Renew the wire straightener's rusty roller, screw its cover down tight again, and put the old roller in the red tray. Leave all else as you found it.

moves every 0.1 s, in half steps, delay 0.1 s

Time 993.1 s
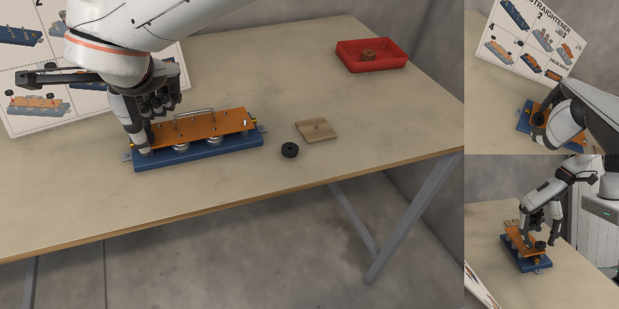C546 R457607367501600499488501599025t521534677i522599678m509562605r486557594l469555584e545496289

R502496500500450502500
R504496501499458502500
R502496501499470502500
R502496501500482502500
R502498500500492502500
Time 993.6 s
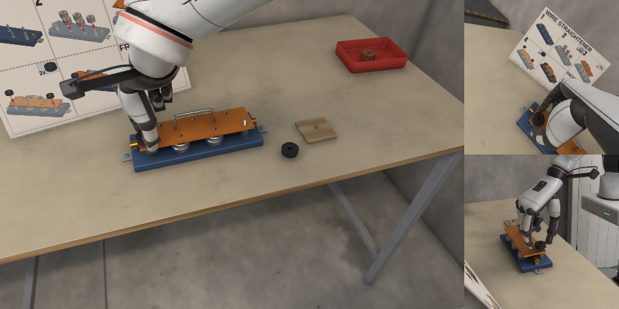C546 R457607367500600500447500585025t521534677i522599678m509562605r486557594l469555584e552492290

hold
hold
Rt500503500i499497500
Rt501509500i500491500
Rt500512500i500488500
Rt500504500i500494500
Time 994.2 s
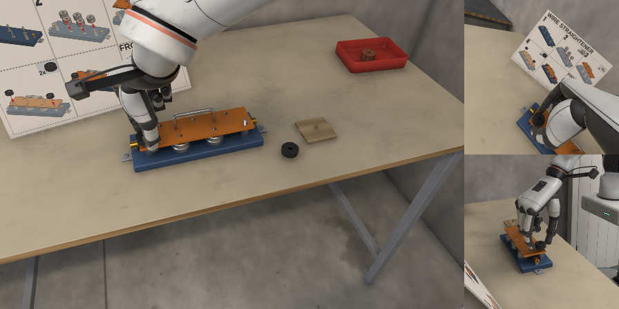C546 R457607367500600500446500584020t521538677i521596678m509562605r486557594l469555584e553492290

Rt500502499i500497499m500500499r500500499l501500499
Rt501506497i501494497m500500496r500500496l501501496
Rt501509497i501491497m500500495
Rm500500495r500500496l501501496
Rt500510498i501490498m500500495r500500496l501501497
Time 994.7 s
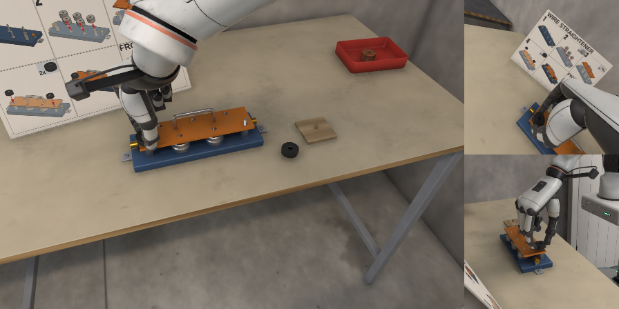C546 R457607367500600500446500584016t522540676i522593678m509562601r486557590l470556581e553492290

Rm500500496r500500496l501501497
Rm500500496r499501496l500501497
Rm500500496r499501496l500501497
R502496500500502500500
R502496500500508500500m500500496r500501496l500501497
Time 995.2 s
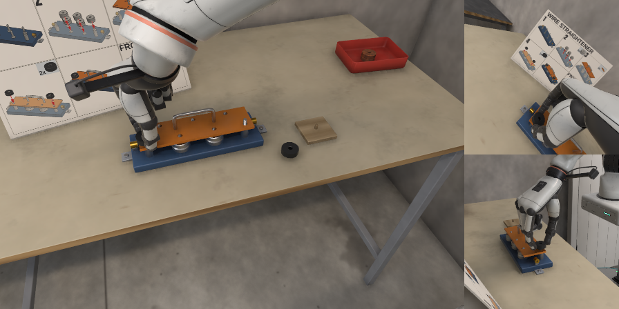C546 R457607367500600500446500584016t521540676i521592678m510562594r486558584l470558576e553492290

R502496500500516500500
R502496500500522500500t501510498m500501497r500501497l500501498
R502496500500528500500m499502498r500502498
R502496500500534500500
R504496499502534500500
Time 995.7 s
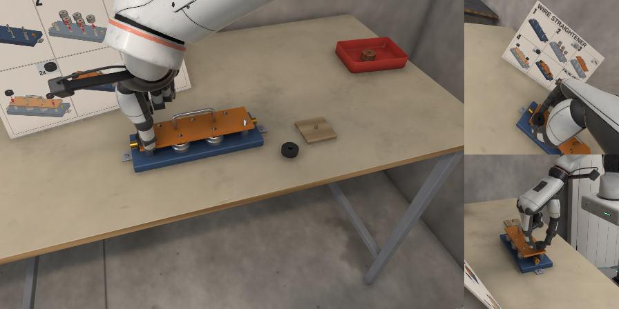C546 R457607367499600499460500592016t521540676i521592678m509563589r486559580l469559573e551493289

R504496499502534500500
R502496500500534498500
R502496500500534498500
R501496498500534498500
R504496499502534500500
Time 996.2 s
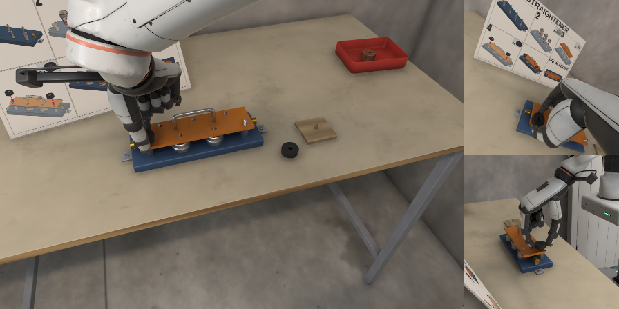C546 R457607367499600499492501600017t521540676i522592678m509564589r486560580l469560573e545496289

R502496500502534500500
R501496498500532498500
R502498500500532498500
R502498500500534500500
R502498500500534500500
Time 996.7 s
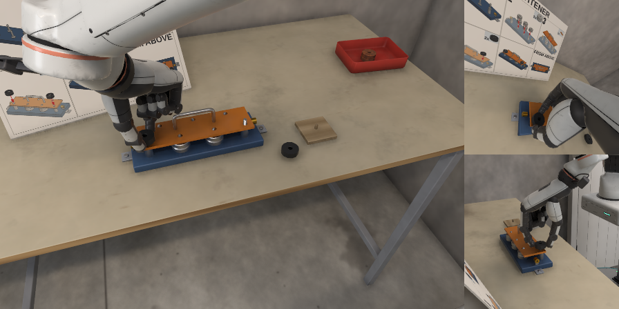C546 R456607367499600500524500597017t520540677i522592678m509564589r486560580l469560573e538501290

R502498500500532498500
R501498498500534498500
R501498498500534498500
R502498500500534500500
R502498500498534500500
